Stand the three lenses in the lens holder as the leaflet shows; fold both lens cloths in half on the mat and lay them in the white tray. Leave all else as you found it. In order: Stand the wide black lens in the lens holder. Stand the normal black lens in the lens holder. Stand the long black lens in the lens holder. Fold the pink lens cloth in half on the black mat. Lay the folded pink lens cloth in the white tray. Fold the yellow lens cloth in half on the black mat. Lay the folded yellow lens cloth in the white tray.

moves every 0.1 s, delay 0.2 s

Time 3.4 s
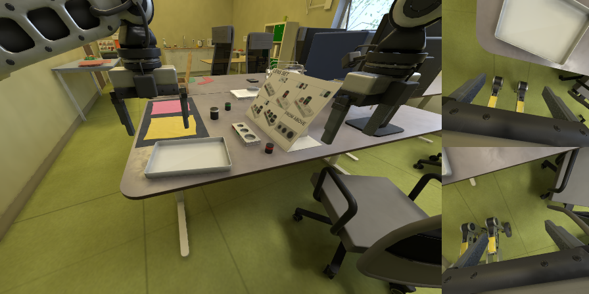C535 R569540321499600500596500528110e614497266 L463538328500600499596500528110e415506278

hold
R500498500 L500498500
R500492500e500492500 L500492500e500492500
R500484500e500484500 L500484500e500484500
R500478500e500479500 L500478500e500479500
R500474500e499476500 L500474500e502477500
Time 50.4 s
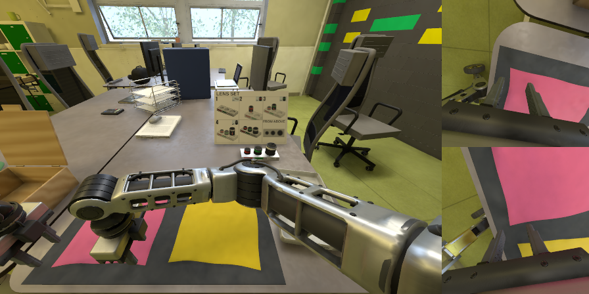C535 R445606291499600499499501600042e515559304 L388605290501600499499501600042e370531223

R502524502500501500500 L501523503
R501519501 L501518502
R500511500 L500511501
R500505500 L500505500
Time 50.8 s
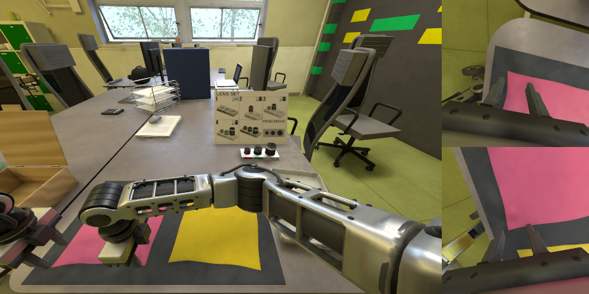C535 R445615291500600499500501600042e517562303 L388614291500600499500501600042e371533226

R500502500
R500500500 L500500500
hold
hold
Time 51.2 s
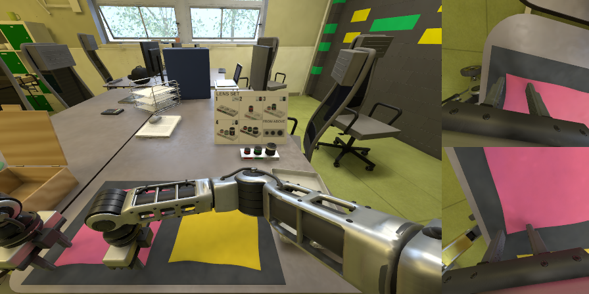C535 R445617291499600499500501600042e517563303 L388616291500600499500501600042e371534226

hold
R499503500 L500502500
R498508500 L501507500
R498509500 L501510500
R499506501 L500507500
R500504500 L500504500
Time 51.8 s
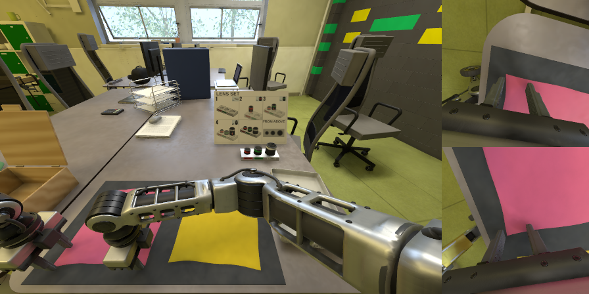C535 R445619291500600499500501600042e516564302 L388618291500600499500501600042e371534227

R500505500 L500504500
R500504501500500500490 L500504501500500500490
R500504503500500500492 L500504503500500500490
R500503505499500500483 L500503504499500499492
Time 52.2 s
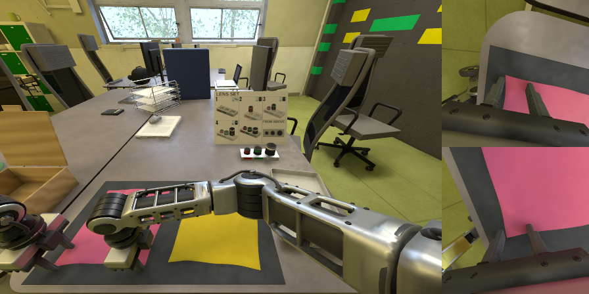C535 R444620291499600500500500600042e516564302 L388619291500600500500500600042e371535228

R500503505 L500503505
R500503507499500499490 L500503506500501500490
R500504507 L500503506501501500492
R500503506500500500491 L500503506500500500490
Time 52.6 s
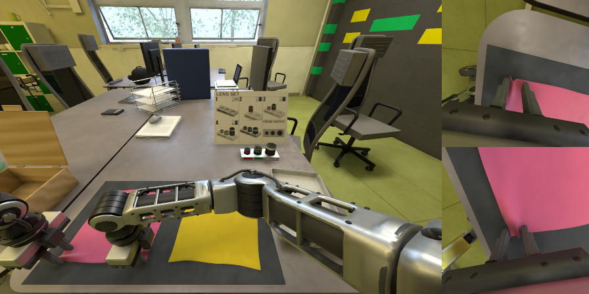C535 R444620293499600500500500600019e516564302 L388619293501600500500500600020e371535229

R500503508 L500503506
R500503506500500500495 L500503507500500500495
R500503507 L500502508501500500495
R500503506
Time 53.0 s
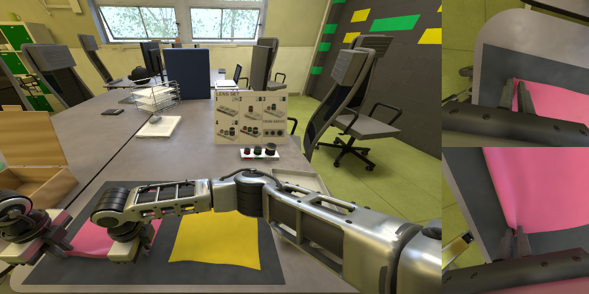C535 R444620295499600500500500600003e516563303 L388619295500600499500501600003e371535231

L500502504
hold
hold
hold
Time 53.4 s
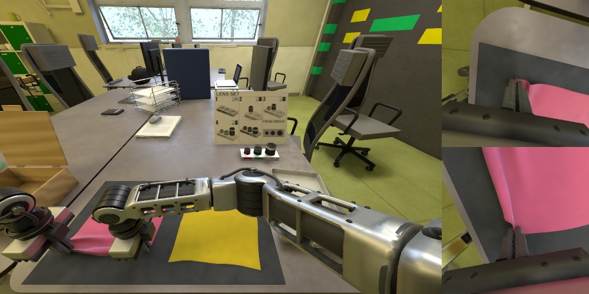C535 R444620296499600499499501600003e516563303 L388619296500600499500501600003e372535232

R501498506 L500497505
R501491510 L500490509
R501480514 L500478514
R501472519 L500470519
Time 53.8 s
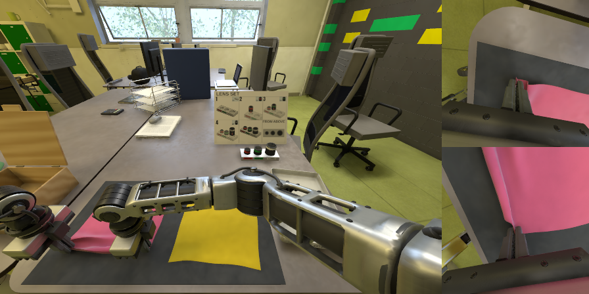C535 R445618298500600500500500600003e517562303 L388617298500600500500500600003e372535232

R501472529 L499470529
R501476538 L500476538
R501485545 L500485545
R500494548501500501500 L500494548
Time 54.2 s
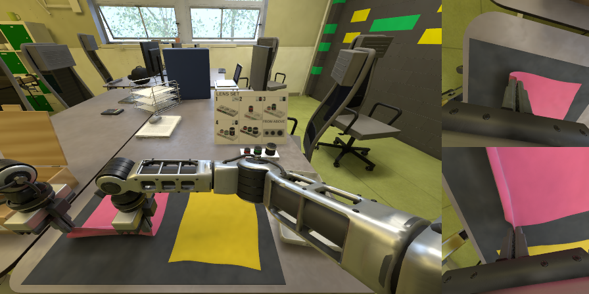C535 R445606310500600500500500600003e517555307 L388605310500600500500500600003e374532241

R499504548502500502500 L499504548
R500513546503500503500 L499514546501500500500
R500521538504500505500 L499522539503500501500
R500525530506500506507 L499525530504500502507
